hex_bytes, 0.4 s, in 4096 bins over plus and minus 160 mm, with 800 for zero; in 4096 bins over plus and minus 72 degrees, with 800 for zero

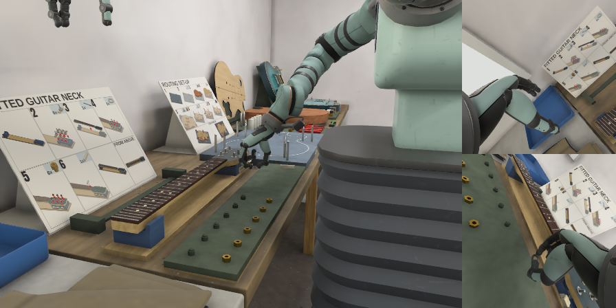R 59 281 983, 0 100 0, -98 -1 -19, 6, tips 15 25 91, 16 48 92, 5 38 54. L -227 -60 631, 0 100 0, 94 0 -34, 70, tips 12 2 105, 18 -80 105, 3 -81 105. Base. Camera 329, 0 24 97, 100 0 0

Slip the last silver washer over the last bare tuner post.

66076B7A68037F6827FFF8008008008008008008008008008048007FF800800800224800800800800800800800800800800800800
